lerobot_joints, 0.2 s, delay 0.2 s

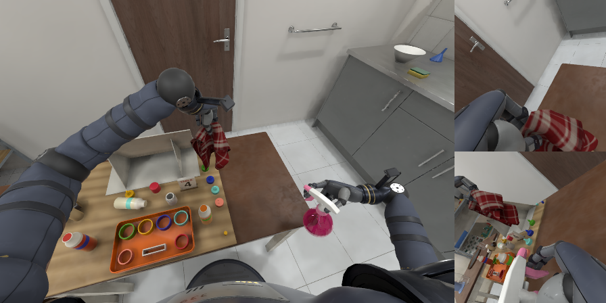R joints -15 35 25 91 113 -100 8, 315 -318 186, -44 89 -10, 87 40 -28, 56, tips 16 13 124, 24 79 125, 6 88 125, -10 43 56, -22 42 51. L joints 69 23 -60 109 49 -93 47, 529 12 331, -1 0 -100, -92 40 1, 0, tips 17 -37 124, 23 -52 126, 4 -49 126, -13 -47 122, -27 -49 110. Torso joints 744. Base. Camera 126 -7 701, 63 -6 -77, -9 -100 0
{"right_j1.pos": -14.9, "right_j2.pos": 34.7, "right_j3.pos": 25.3, "right_j4.pos": 91.2, "right_j5.pos": 112.6, "right_j6.pos": -99.7, "right_j7.pos": 8.3, "right_grip.pos": 58, "right_thumb_x.pos": 15.6, "right_thumb_y.pos": 13.1, "right_thumb_z.pos": 124.1, "right_index_x.pos": 23.5, "right_index_y.pos": 79.4, "right_index_z.pos": 125.3, "right_middle_x.pos": 6.0, "right_middle_y.pos": 88.1, "right_middle_z.pos": 124.9, "right_ring_x.pos": -10.0, "right_ring_y.pos": 42.6, "right_ring_z.pos": 55.6, "right_little_x.pos": -21.8, "right_little_y.pos": 41.9, "right_little_z.pos": 50.6, "left_j1.pos": 69.4, "left_j2.pos": 22.8, "left_j3.pos": -59.8, "left_j4.pos": 108.8, "left_j5.pos": 48.7, "left_j6.pos": -92.6, "left_j7.pos": 47.4, "left_grip.pos": 0, "left_thumb_x.pos": 17.3, "left_thumb_y.pos": -37.4, "left_thumb_z.pos": 124.1, "left_index_x.pos": 23.2, "left_index_y.pos": -51.6, "left_index_z.pos": 125.9, "left_middle_x.pos": 4.3, "left_middle_y.pos": -49.0, "left_middle_z.pos": 126.2, "left_ring_x.pos": -12.8, "left_ring_y.pos": -46.6, "left_ring_z.pos": 121.9, "left_little_x.pos": -27.2, "left_little_y.pos": -48.8, "left_little_z.pos": 109.6, "t1.pos": 744.1, "forward.pos": 0.0, "left.pos": 0.0, "turn_left.pos": 0.0}

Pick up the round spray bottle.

{"right_j1.pos": -10.2, "right_j2.pos": 35.7, "right_j3.pos": 24.2, "right_j4.pos": 82.2, "right_j5.pos": 118.0, "right_j6.pos": -99.7, "right_j7.pos": -1.3, "right_grip.pos": 42, "right_thumb_x.pos": 19.2, "right_thumb_y.pos": 22.5, "right_thumb_z.pos": 123.8, "right_index_x.pos": 22.9, "right_index_y.pos": 72.2, "right_index_z.pos": 124.5, "right_middle_x.pos": 6.3, "right_middle_y.pos": 84.4, "right_middle_z.pos": 124.9, "right_ring_x.pos": -10.3, "right_ring_y.pos": 42.6, "right_ring_z.pos": 55.6, "right_little_x.pos": -21.4, "right_little_y.pos": 41.8, "right_little_z.pos": 50.6, "left_j1.pos": 70.7, "left_j2.pos": 12.0, "left_j3.pos": -63.4, "left_j4.pos": 95.7, "left_j5.pos": 46.2, "left_j6.pos": -86.5, "left_j7.pos": 42.4, "left_grip.pos": 0, "left_thumb_x.pos": 17.1, "left_thumb_y.pos": -59.4, "left_thumb_z.pos": 114.8, "left_index_x.pos": 19.9, "left_index_y.pos": -37.4, "left_index_z.pos": 119.8, "left_middle_x.pos": 4.9, "left_middle_y.pos": -40.8, "left_middle_z.pos": 121.8, "left_ring_x.pos": -12.8, "left_ring_y.pos": -46.5, "left_ring_z.pos": 121.8, "left_little_x.pos": -27.0, "left_little_y.pos": -49.7, "left_little_z.pos": 109.5, "t1.pos": 745.0, "forward.pos": 0.0, "left.pos": 0.0, "turn_left.pos": 0.0}
